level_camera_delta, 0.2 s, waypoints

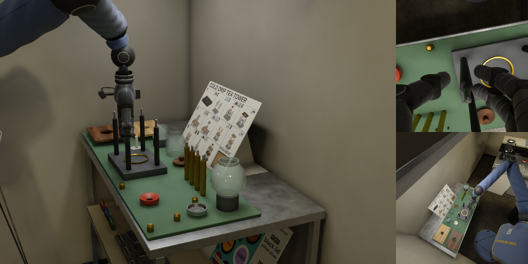R -236 472 1439, 0 100 1, -17 -1 98, 32, tips 0 -28 177, 15 26 178, -15 27 178. Base. Camera 643, 0 31 95, 100 -1 0

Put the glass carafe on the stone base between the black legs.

R500490500t500500500i500500500m500500500
